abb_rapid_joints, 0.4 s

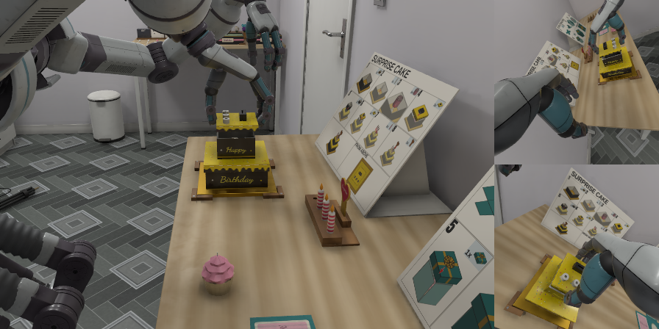R joints -16 141 63 135 71 -75 102, 604 -67 940, 0 -2 -100, 100 -7 0, 87, tips 22 4 153, 30 112 155, 6 112 155. L joints 99 49 -31 104 94 -95 -21, 716 241 1003, 0 0 -100, -37 93 0, 68, tips 22 -14 153, 30 -102 155, 6 -102 154. Torso joints 272. Base. Camera 487 -1012 1239, 14 91 -40, 99 -15 0
T_ROB_R: MoveAbsJ [-16.0,140.7,63.0,135.3,71.1,-74.8,101.6], vmax, fine, tool0;
T_ROB_R: g_MoveTo 87.3;
T_ROB_R: Set_thumb [22.2,4.2,153.1];
T_ROB_R: Set_index [30.0,111.7,154.5];
T_ROB_R: Set_middle [5.8,111.9,154.7];
T_ROB_L: MoveAbsJ [98.8,48.5,-31.3,103.5,93.6,-94.9,-20.7], vmax, fine, tool0;
T_ROB_L: g_MoveTo 67.9;
T_ROB_L: Set_thumb [21.6,-13.7,153.4];
T_ROB_L: Set_index [30.0,-101.8,154.6];
T_ROB_L: Set_middle [5.8,-102.3,154.4];
Set_torso [272.2];
Set_base [0.0,0.0,0.0];

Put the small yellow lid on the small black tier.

T_ROB_R: MoveAbsJ [-16.7,141.5,62.4,135.6,69.7,-75.3,103.8], vmax, fine, tool0;
T_ROB_R: g_MoveTo 72.6;
T_ROB_R: Set_thumb [21.8,17.6,153.3];
T_ROB_R: Set_index [29.0,103.7,155.5];
T_ROB_R: Set_middle [6.8,105.9,153.7];
T_ROB_L: MoveAbsJ [98.7,48.5,-31.2,103.5,93.6,-94.8,-20.7], vmax, fine, tool0;
T_ROB_L: g_MoveTo 68.5;
T_ROB_L: Set_thumb [21.4,-13.8,153.4];
T_ROB_L: Set_index [30.0,-101.7,154.6];
T_ROB_L: Set_middle [5.8,-102.4,154.4];
Set_base [0.0,-0.1,0.0];
